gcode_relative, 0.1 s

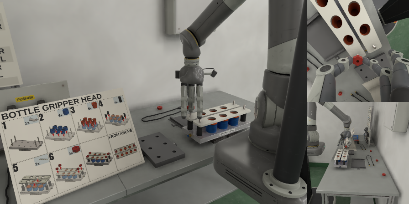R 422 21 158, 0 0 -100, -79 62 0, 25, tips 0 -26 176, 30 95 176, 0 23 177, -30 95 176. Base. Camera -268 625 524, 80 -48 -36, -53 -85 -4

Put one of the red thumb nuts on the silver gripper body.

G91 G1 X0.0 Y0.0 Z0.0 A0.0 B0.0 C0.0 S10.5
